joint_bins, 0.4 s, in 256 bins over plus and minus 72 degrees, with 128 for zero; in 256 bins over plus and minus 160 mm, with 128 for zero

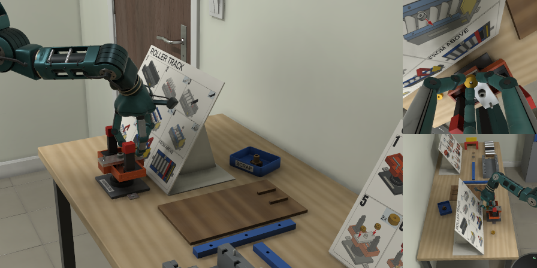R joints 69 22 74 37 -82 110, 301 -396 94, 0 0 -100, -100 -1 0, 21, tips 0 -18 152, 19 11 152, -15 9 152. Torso joints 840. Base. Camera -615 -1254 646, 75 54 -38, 59 -81 1

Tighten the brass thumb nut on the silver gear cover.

128 128 129 128 128 128 46 128 125 128 130 129 128 126 130 129 128 128 128 128
